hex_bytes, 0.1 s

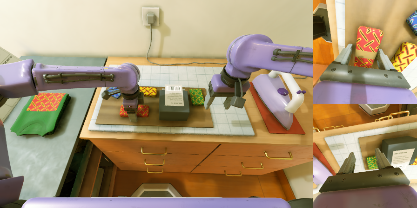R 212 412 287, 0 100 0, -100 0 0, 60. L -94 529 332, 0 100 0, 2 0 100, 72. Base. Head 0 55. Camera 572, 0 82 57, 100 0 0

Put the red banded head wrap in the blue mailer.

8008008008008008005D1800800800800800800855800800800800800
